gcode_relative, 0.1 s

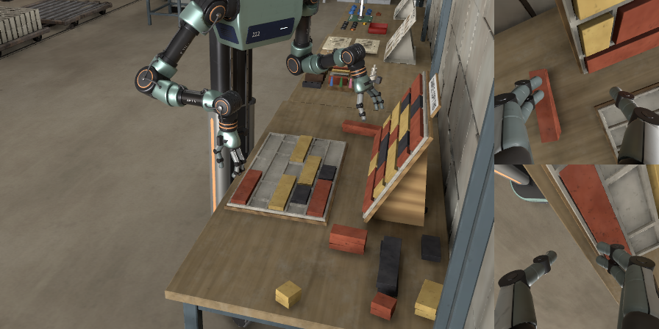R 310 -350 946, 0 1 -100, 100 7 0, 59, tips 0 -39 145, 12 37 146, -12 38 146. L 399 289 1010, 39 14 -91, 16 -98 -9, 102, tips 0 60 146, 12 -59 147, -12 -59 147. Base. Camera 1508 -1291 1791, -67 57 -48, 65 76 0

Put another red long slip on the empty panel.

T1 G91 G1 X18.1 Y8.4 Z-0.3 A-0.4 B0.0 C2.1 S59.4
T2 G91 G1 X0.0 Y0.0 Z0.0 A0.0 B0.0 C0.0 S102.0
